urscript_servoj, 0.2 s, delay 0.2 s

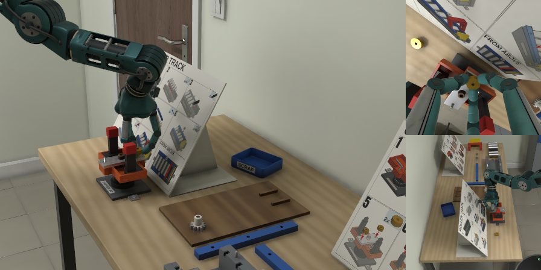R joints 66 42 38 28 -110 45, 307 -398 94, 0 0 -100, -33 -95 0, 19, tips 0 -18 152, 15 9 152, -15 9 152. Torso joints 840. Base. Camera -605 -1254 646, 75 54 -38, 59 -81 1
servoj([1.1584, 0.7375, 0.6596, 0.4842, -1.9113, 0.7862])
rq_move(222)
set_thumb([0.000, -0.018, 0.152])
set_index([0.015, 0.009, 0.152])
set_middle([-0.015, 0.009, 0.152])
set_torso([0.840])
set_base([0.000, 0.000, 0.0000])

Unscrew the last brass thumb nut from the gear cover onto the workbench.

servoj([1.1699, 0.6996, 0.7362, 0.5416, -1.8850, 0.9214])
rq_move(214)
set_thumb([0.000, -0.021, 0.152])
set_index([0.017, 0.010, 0.152])
set_middle([-0.018, 0.010, 0.152])
set_base([0.000, 0.000, 0.0001])
